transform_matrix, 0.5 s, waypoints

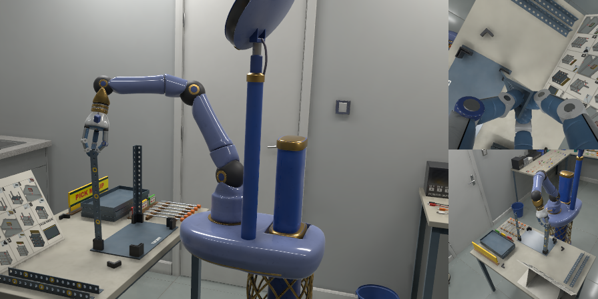R 519 200 370, -1 33 -94, 100 4 0, 0, tips 0 -9 146, 5 3 145, -5 3 146. Base. Camera -469 1615 738, 32 -93 -20, -94 -33 3
matrix: -0.034 0.999 -0.010 0.519 0.943 0.036 0.332 0.200 0.332 0.002 -0.943 0.370; gripper: 0.000; thumb: 0.000 -0.009 0.146; index: 0.005 0.003 0.145; middle: -0.005 0.003 0.146
base: 0.000 0.000 0.000

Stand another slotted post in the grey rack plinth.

matrix: -0.034 0.999 -0.010 0.518 0.943 0.036 0.332 0.200 0.332 0.002 -0.943 0.363; gripper: 0.040; thumb: 0.000 0.019 0.126; index: -0.027 -0.016 0.113; middle: 0.029 -0.017 0.111
